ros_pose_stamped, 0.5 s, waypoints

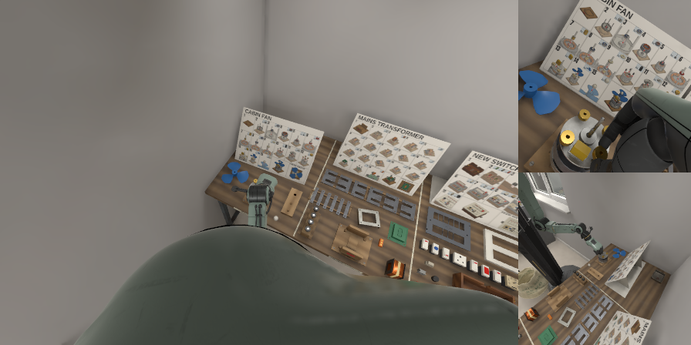R 529 -165 120, 6 8 -99, 76 -65 0, 6, tips 20 39 148, 21 74 149, 8 54 76, -14 51 68. Base. Head -17 57. Camera 97 -21 1001, 52 -16 -84, -30 -95 0
pose: {position: {x: 0.5287, y: -0.1649, z: 0.1203}, orientation: {x: -0.908, y: -0.415, z: -0.046, w: 0.023}}
gripper: {position: 0.0064}
thumb: {thumb_x: 0.0196, thumb_y: 0.0388, thumb_z: 0.1480}
index: {index_x: 0.0210, index_y: 0.0743, index_z: 0.1494}
middle: {middle_x: 0.0084, middle_y: 0.0543, middle_z: 0.0757}
ring: {ring_x: -0.0135, ring_y: 0.0513, ring_z: 0.0675}
base: {forward: 0.0000, left: 0.0000, turn_left: 0.000}
head: {pan: -0.302, tilt: 1.000}

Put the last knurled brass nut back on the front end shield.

pose: {position: {x: 0.5274, y: -0.1624, z: 0.1123}, orientation: {x: -0.908, y: -0.415, z: -0.047, w: 0.029}}
gripper: {position: 0.0000}
thumb: {thumb_x: 0.0204, thumb_y: 0.0478, thumb_z: 0.1458}
index: {index_x: 0.0218, index_y: 0.0665, index_z: 0.1474}
middle: {middle_x: 0.0083, middle_y: 0.0538, middle_z: 0.0762}
ring: {ring_x: -0.0135, ring_y: 0.0510, ring_z: 0.0677}
base: {forward: 0.0001, left: 0.0000, turn_left: 0.000}
